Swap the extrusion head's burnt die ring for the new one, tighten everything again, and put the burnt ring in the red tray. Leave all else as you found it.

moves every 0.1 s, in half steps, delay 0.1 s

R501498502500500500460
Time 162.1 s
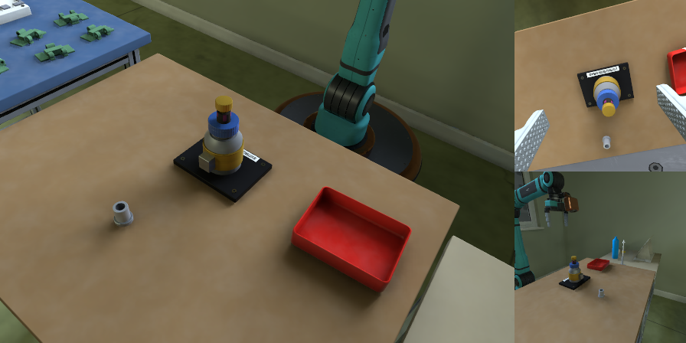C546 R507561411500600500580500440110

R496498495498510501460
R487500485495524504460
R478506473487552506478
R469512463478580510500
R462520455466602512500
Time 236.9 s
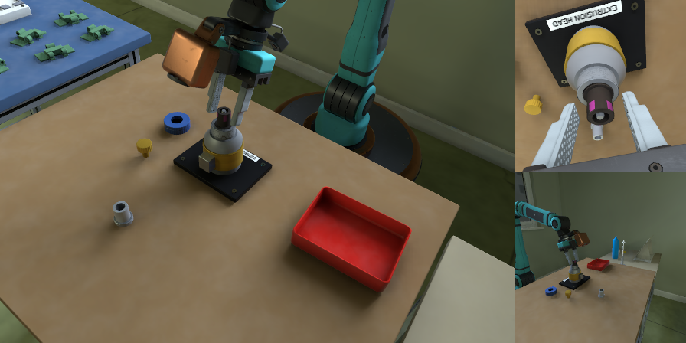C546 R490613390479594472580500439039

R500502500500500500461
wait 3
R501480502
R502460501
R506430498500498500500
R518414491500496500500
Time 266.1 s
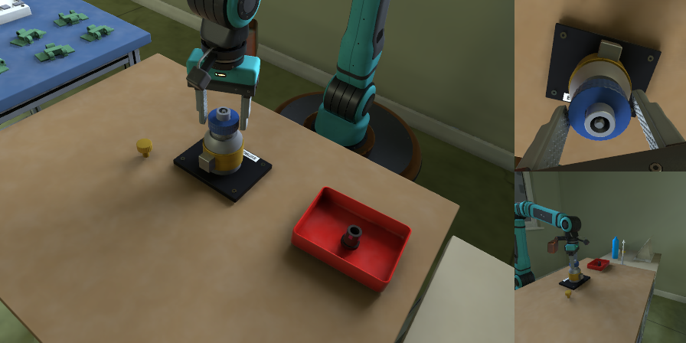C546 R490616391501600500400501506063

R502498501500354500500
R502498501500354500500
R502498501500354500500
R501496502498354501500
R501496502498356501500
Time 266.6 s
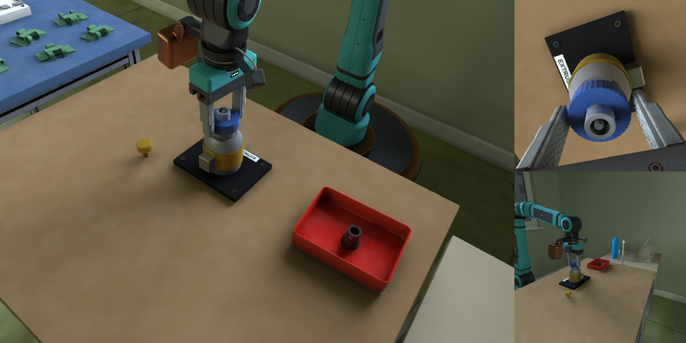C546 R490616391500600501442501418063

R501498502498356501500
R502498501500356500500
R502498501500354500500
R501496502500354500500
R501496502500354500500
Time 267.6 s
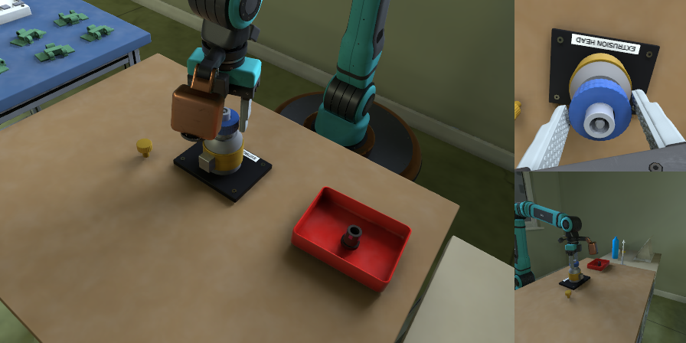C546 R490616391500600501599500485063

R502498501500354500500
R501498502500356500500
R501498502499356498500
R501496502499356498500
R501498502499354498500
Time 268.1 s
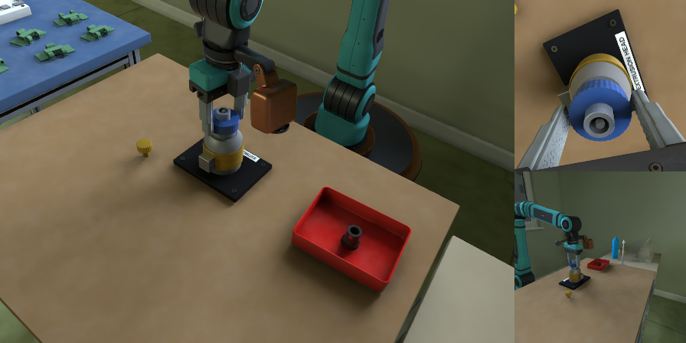C546 R490616391499600500565500576063

R500496500500356500460
R500498500500412500460
R502498499502500499460
R502498501502580499490
R502498501500624500490
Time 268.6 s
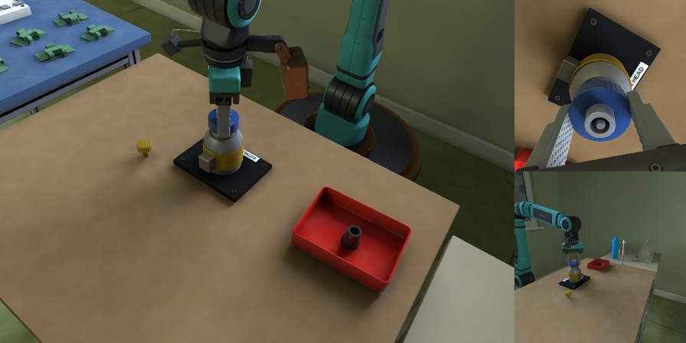C546 R490616391500600500500500600054

R501498502501640502490
R501498502501644502500
R501498502500646500500
R501498502500646500500
R501498502500646500500
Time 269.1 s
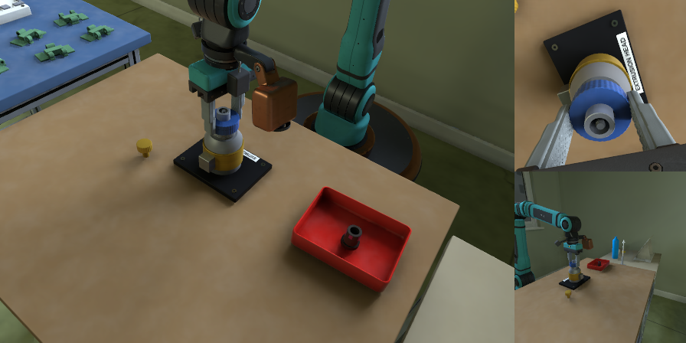C546 R490616391500600500577500564054

R500498500500644500500
R500498500500644500500
R500498500500646500500
R500498500500646500500
R500498500500646500500
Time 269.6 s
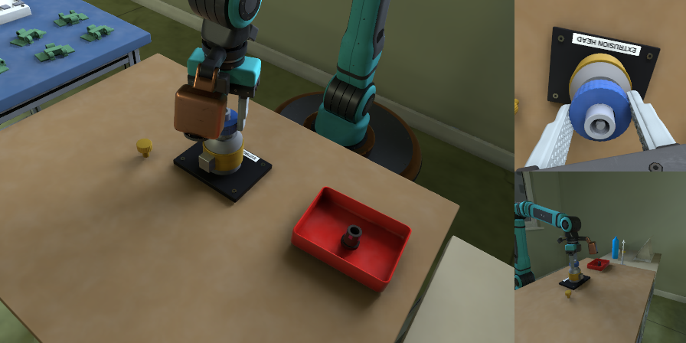C546 R490616391500600500595500469054

R500498500500644500500
R500498500500644500500
R500498500500646500500
R500498500500646500500
R500498500500646500500
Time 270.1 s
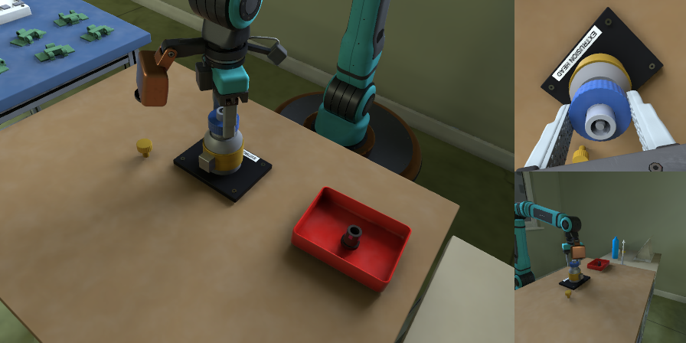C546 R490616391500600500513500401054

R500498500500644500500
R498498501500644500500
R498498501500646500500
R499498502500646500500
R501498502500646500500
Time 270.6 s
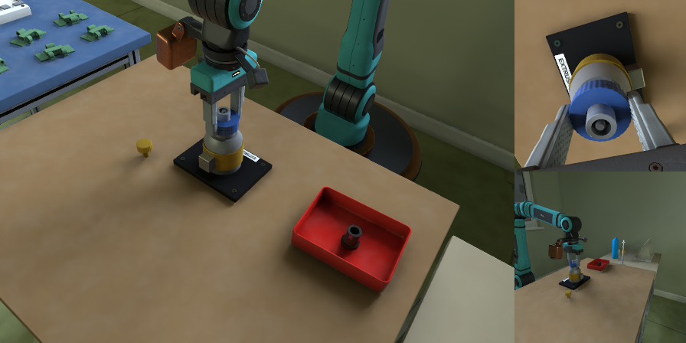C546 R490616391500600500429500429054

R501498502500646500500
R501498502500646500500
R501498502500632500500
R501498502500590500500
hold
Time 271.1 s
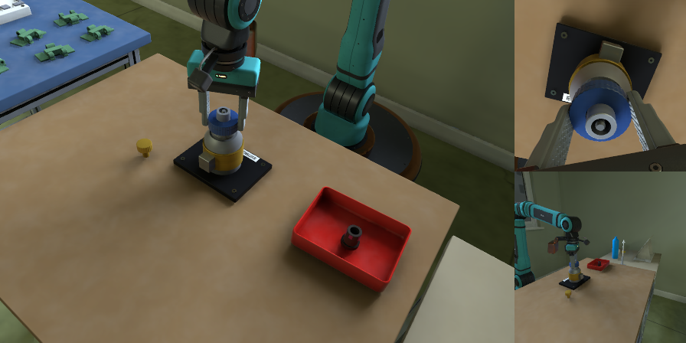C546 R490616391500600500405500530054

R501496502500516500500
hold
hold
R501498502500456500515
R501498502500410500510
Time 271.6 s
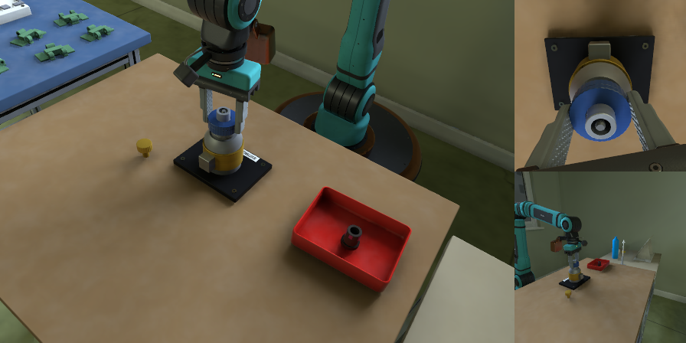C546 R490616391500600500409500541054

R501498502500372500500
R501498502500360500500
R502498501500356500500
R502496501500354500500
R502496501500354500500
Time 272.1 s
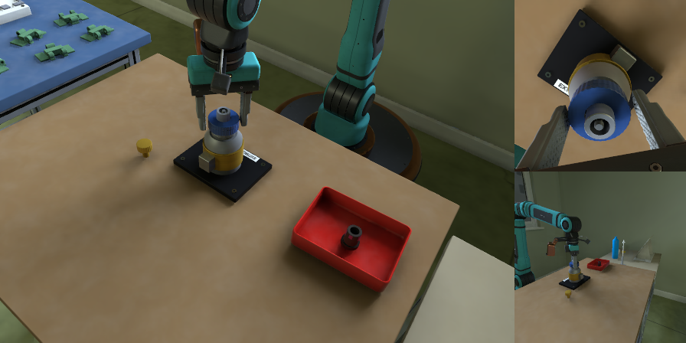C546 R490616391501600500406501467064

R501496502498354501500
R501498502498356501500
R501498502498356501500
R501498502500356500500
R501498502500354500500
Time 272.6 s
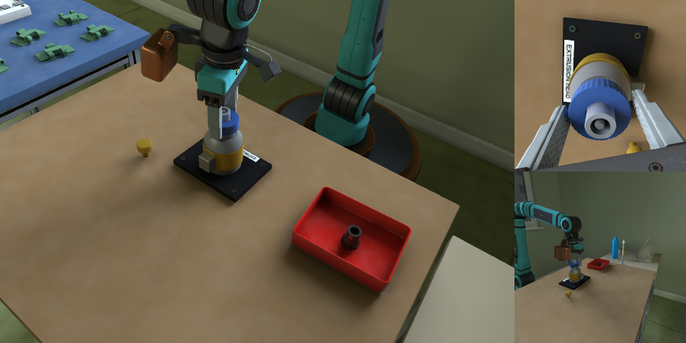C546 R490616391500600500489500401064

R501498502500354500500
R501498502498354501500
R502498501498356501500
R502498501498356501500
R501498502500356500500
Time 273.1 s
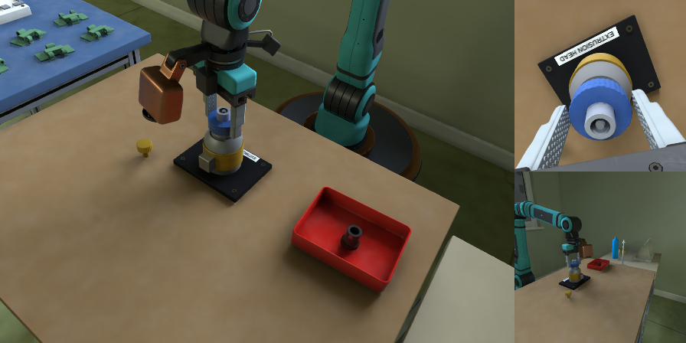C546 R490616391500600501573501431064

R501498502500354500500
R501496502500354500500
R501496502499354498500
R501496502499356498500
R501498502502356499500
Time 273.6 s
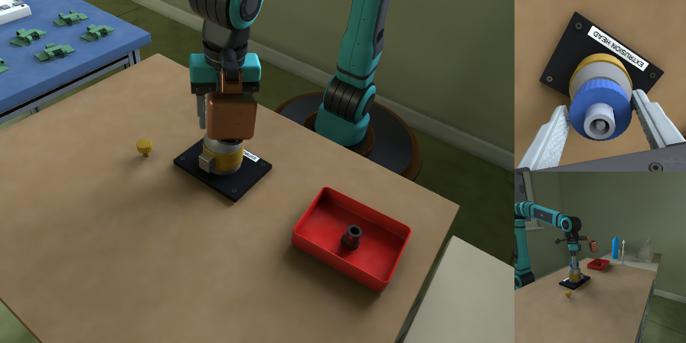C546 R490616391499600500594501535064

R500498500500356500500
R502498501500354500500
R501498502500354500500
R501498502502356499460
R501498502502412499460
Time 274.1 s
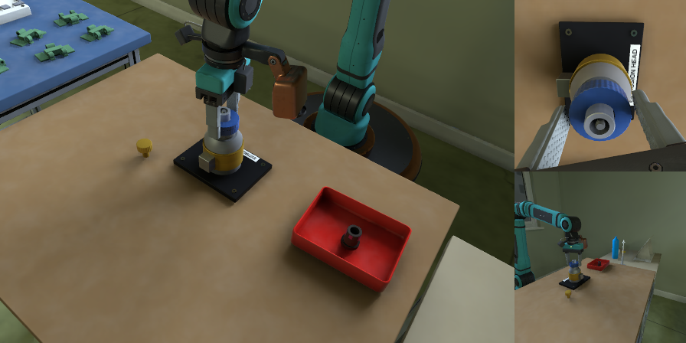C546 R490616391499600500529501596064

R502498501502500499460
R502498501500580500490
R502498501500626500490
R502498501500642500490
R502498501500646500500
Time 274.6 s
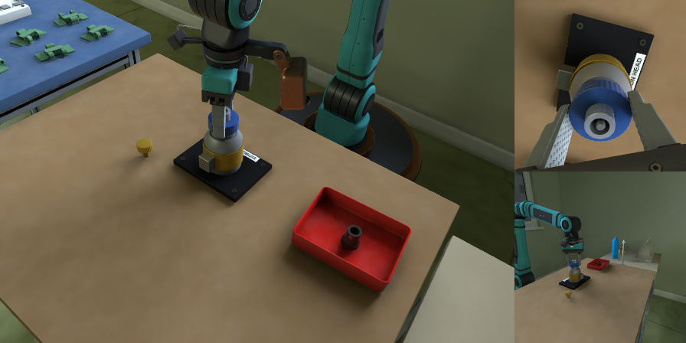C546 R490616391499600500526500597055

R502498501500644500500
R502498501500644500500
R500498500500644500500
R500498500500646500500
R500498500500646500500
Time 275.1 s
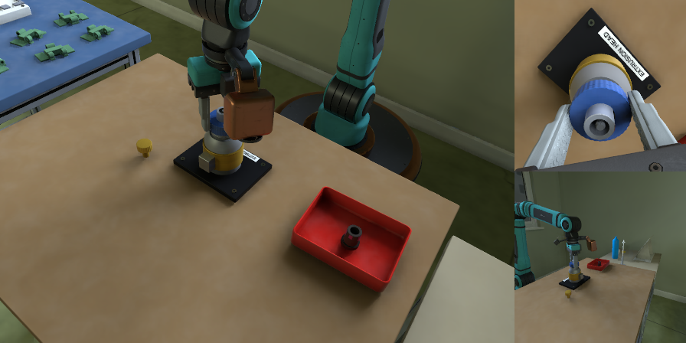C546 R490616391499600500596500529055

R500498500498646501500
R500498500498646501500
R500498500498644501500
R500498500498644501500
R500498500498644501500
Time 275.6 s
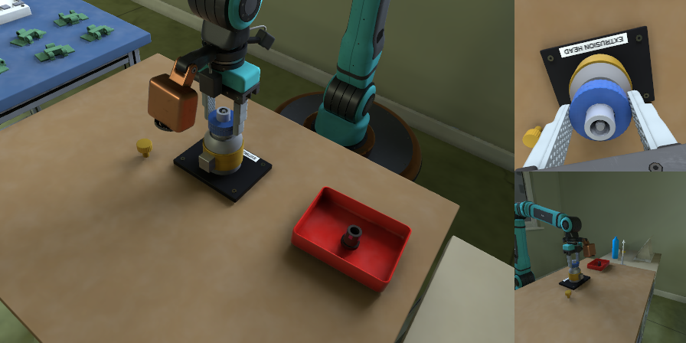C546 R490616391500600501567500426055

R498498501499646502500
R498498501499646502500
R498498501499646502500
R498498501501646502500
R498498501501646502500
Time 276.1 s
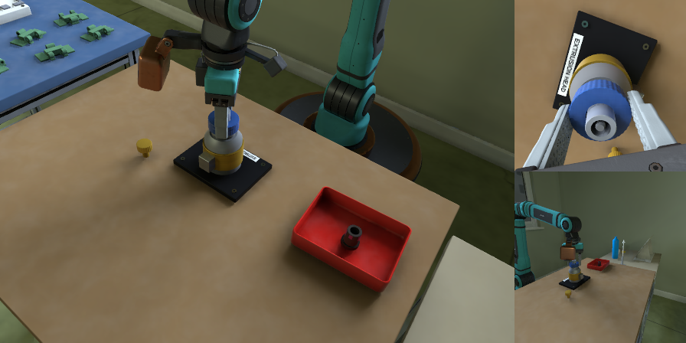C546 R490616391500600500482500402055

R499498502501644502500
R499498502501644502500
R499498502501644502500
R499498502501646502500
R499498502501646502500
